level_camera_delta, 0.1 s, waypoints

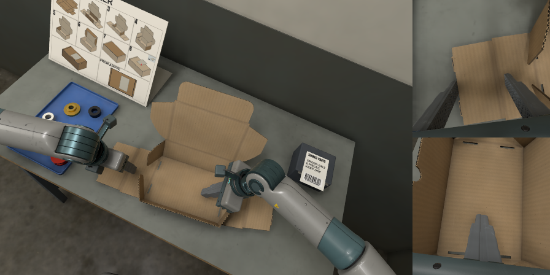R 112 788 256, -40 91 14, 32 0 95, 0. L -161 788 332, 15 96 24, 95 -7 -30, 85. Camera 806, 12 86 49, 99 -14 0

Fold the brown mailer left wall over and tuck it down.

R498514501500500500500 L503499497507500495499
